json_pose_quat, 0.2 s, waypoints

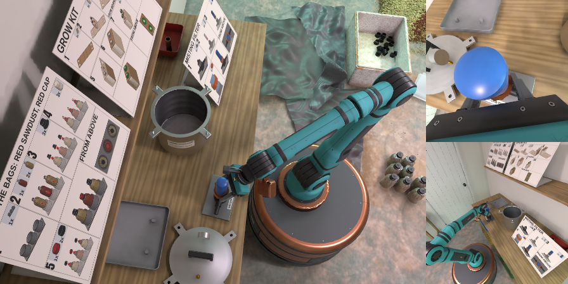R 341 387 81, 45 44 -78, 70 -72 0, 58. Base. Camera 136 876 1546, 20 -40 -89, -87 -49 2
{"arm": {"position": [0.341, 0.387, 0.081], "rotation": [0.127, -0.874, -0.354, -0.307], "gripper": 0.058}, "base": [0.000, 0.000, 0.000]}

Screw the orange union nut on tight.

{"arm": {"position": [0.341, 0.389, 0.074], "rotation": [0.051, -0.933, -0.139, -0.329], "gripper": 0.046}, "base": [0.000, 0.000, 0.001]}
